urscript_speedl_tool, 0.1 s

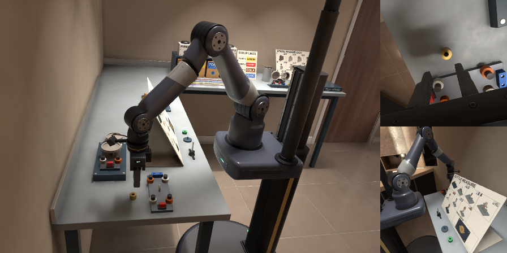R -119 587 783, 0 100 0, -20 0 98, 39. Base. Camera 676, 5 43 90, 99 -11 0

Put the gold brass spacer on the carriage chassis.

speedl(in_tool([0.029, 0.022, -0.006, 0.00, 0.00, 0.00]), a=5)
rq_move(164)
set_base([0.000, 0.000, 0.00])
